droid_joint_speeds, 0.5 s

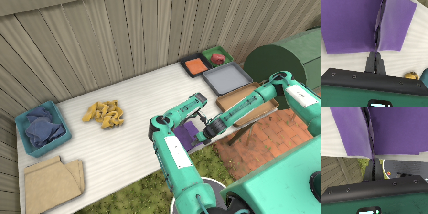R joints 69 30 -116 112 46 -38 101, 409 -3 78, 7 48 -88, 0 -88 -48, 3. L joints 69 -3 -107 62 72 -95 -107, 559 -3 78, -7 48 -87, 0 87 48, 3. Torso joints 804. Base. Camera 181 355 1067, 47 -25 -85, -44 -90 2

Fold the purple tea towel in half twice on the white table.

[-0.01, 0.01, 0.00, 0.00, -0.02, 0.01, 0.00, 0.98, 0.00, -0.01, 0.00, -0.01, 0.00, 0.00, 0.00, 0.98, 0.000, 0.000, 0.000, 0.000]
